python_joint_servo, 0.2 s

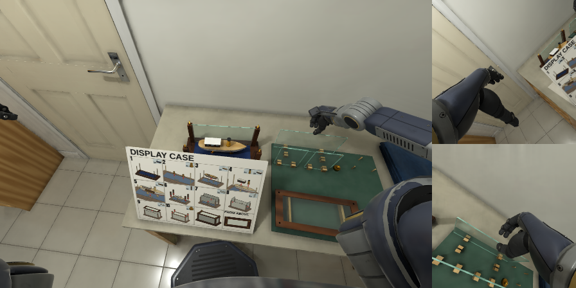R joints 80 85 -114 89 55 -36 48, 493 -455 965, 0 0 -100, 96 -29 0, 19, tips 15 30 125, 23 64 125, 7 64 125, -10 40 66, -21 39 59. L joints 93 68 -44 101 99 -95 -26, 381 405 1232, 18 -11 -98, -85 49 -21, 96, tips 15 12 123, 21 -106 124, 4 -106 125, -13 -107 122, -28 -104 102. Torso joints 691. Base. Head -9 56. Camera 102 -11 1540, 54 -8 -83, -15 -99 0
right.servo_j([1.404, 1.479, -1.991, 1.560, 0.962, -0.625, 0.836])
right.gripper.move(0.019)
right.move_thumb(0.015, 0.030, 0.125)
right.move_index(0.023, 0.064, 0.125)
right.move_middle(0.007, 0.064, 0.125)
right.move_ring(-0.010, 0.040, 0.066)
right.move_little(-0.021, 0.039, 0.059)
left.servo_j([1.616, 1.187, -0.760, 1.769, 1.727, -1.654, -0.452])
left.gripper.move(0.096)
left.move_thumb(0.015, 0.012, 0.123)
left.move_index(0.021, -0.106, 0.124)
left.move_middle(0.004, -0.106, 0.125)
left.move_ring(-0.013, -0.107, 0.122)
left.move_little(-0.028, -0.104, 0.102)
torso.move(0.691)
base.move(0.000, 0.000, 0.000)
head.move(-0.149, 0.986)

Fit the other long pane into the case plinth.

right.servo_j([1.415, 1.476, -1.999, 1.541, 0.978, -0.604, 0.806])
right.move_little(-0.022, 0.039, 0.060)
base.move(0.000, 0.000, 0.001)
